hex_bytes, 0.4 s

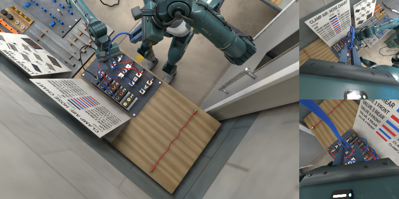R -175 919 336, 23 79 -57, -93 0 -38, 29. L -53 602 335, -62 79 -3, -4 1 100, 12. Base. Camera 1208, 0 98 19, 100 0 0

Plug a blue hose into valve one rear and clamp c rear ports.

84680183D800800800B48800800800800800800FFA800800800
